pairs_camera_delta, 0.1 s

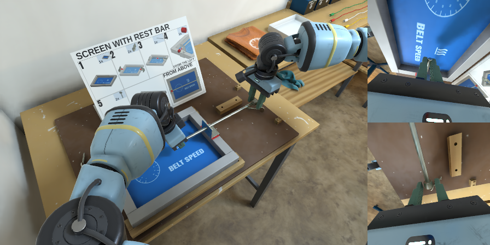R 250 -73 805, 1 64 77, -54 -64 55, 30. L -13 61 702, 30 46 83, -54 -64 55, 9. Base. Camera 1532, -2 -64 -77

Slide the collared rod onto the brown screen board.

R: position x=-12 y=+7 z=-5 | L: position x=+0 y=+0 z=+0 rotation rx=+0.0 ry=+0.1 rz=-0.1 grip=-9 | base forward=+0 left=+0 turn_left=+0.0
